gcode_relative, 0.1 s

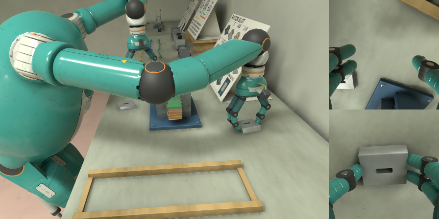R 633 -292 19, 0 0 -100, -99 -11 0, 54, tips 0 -36 145, 12 35 146, -12 35 147. L 347 84 93, 0 0 -100, 97 24 0, 72, tips 0 46 145, 12 -44 147, -12 -44 147. Base. Camera 305 -941 401, 11 90 -43, 99 -15 -5

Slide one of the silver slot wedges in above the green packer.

T1 G91 G1 X0.0 Y0.0 Z1.7 A0.0 B0.0 C0.0 S39.1
T2 G91 G1 X0.0 Y0.0 Z0.0 A0.0 B0.0 C0.0 S72.5
